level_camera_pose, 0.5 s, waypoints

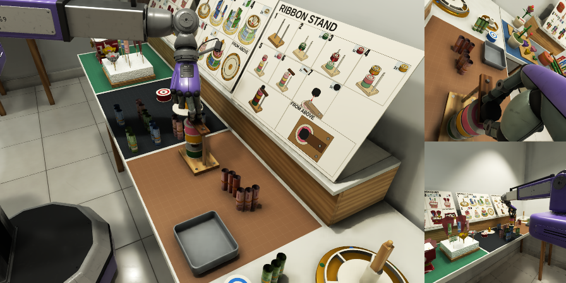R -52 460 723, -1 100 1, 3 1 -100, 20, tips 11 28 121, 31 59 122, 12 67 123, -8 28 69, -16 30 60. Base. Camera 616, 0 61 79, 100 0 0
R487615431499600501503501400020t500500500i500500500m500500500r500500500l500500500 B500500500

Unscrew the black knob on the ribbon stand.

R487615431500600500592500461007t513543476i489479492m493476488r500500495l500501498
